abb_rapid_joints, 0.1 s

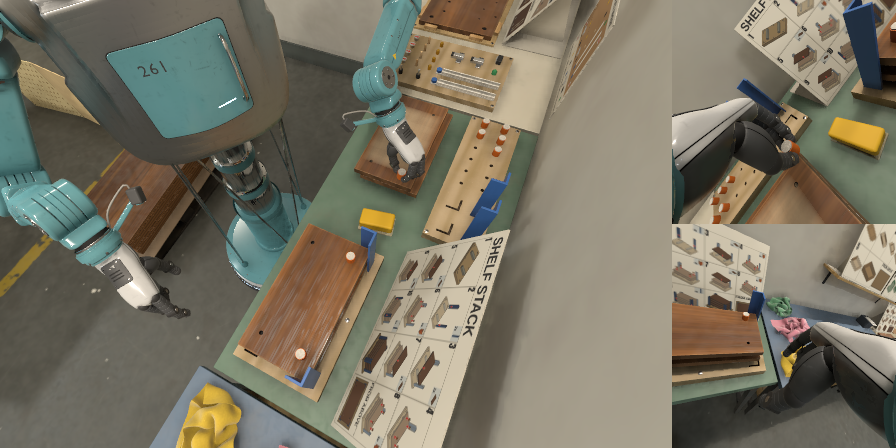R joints 17 30 -25 124 24 -84 44, 433 -163 221, -1 25 -97, 100 -1 -1, 47, tips 16 4 125, 16 89 125, 6 44 74. L joints -12 63 -22 128 9 -69 77, 337 358 134, 0 1 -100, -92 -39 -1, 12, tips 15 -31 124, 24 -59 125, 6 -57 125. Torso joints 442. Base. Camera 719 62 808, -43 13 -89, 41 91 -6
T_ROB_R: MoveAbsJ [17.2,29.6,-24.6,124.0,23.9,-83.8,44.0], vmax, fine, tool0;
T_ROB_R: g_MoveTo 46.9;
T_ROB_R: Set_thumb [15.7,4.5,124.6];
T_ROB_R: Set_index [15.5,89.2,125.1];
T_ROB_R: Set_middle [5.9,43.5,74.1];
T_ROB_L: MoveAbsJ [-12.2,63.1,-21.8,128.5,9.0,-68.7,76.8], vmax, fine, tool0;
T_ROB_L: g_MoveTo 11.8;
T_ROB_L: Set_thumb [14.7,-31.2,124.0];
T_ROB_L: Set_index [23.9,-58.8,125.5];
T_ROB_L: Set_middle [5.8,-57.3,125.3];
Set_torso [441.6];
Set_base [0.0,0.0,0.0];

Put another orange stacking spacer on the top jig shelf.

T_ROB_R: MoveAbsJ [17.2,29.6,-24.6,123.9,23.9,-83.7,44.0], vmax, fine, tool0;
T_ROB_R: g_MoveTo 46.7;
T_ROB_R: Set_thumb [15.8,4.3,124.6];
T_ROB_R: Set_index [16.4,89.0,125.5];
T_ROB_R: Set_middle [5.9,43.5,73.8];
T_ROB_L: MoveAbsJ [-5.2,56.3,-27.8,130.3,7.4,-73.2,69.9], vmax, fine, tool0;
T_ROB_L: g_MoveTo 0.0;
T_ROB_L: Set_thumb [16.0,-40.8,121.3];
T_ROB_L: Set_index [22.6,-53.6,123.7];
T_ROB_L: Set_middle [6.1,-54.3,123.6];
Set_base [0.0,-0.1,0.0];
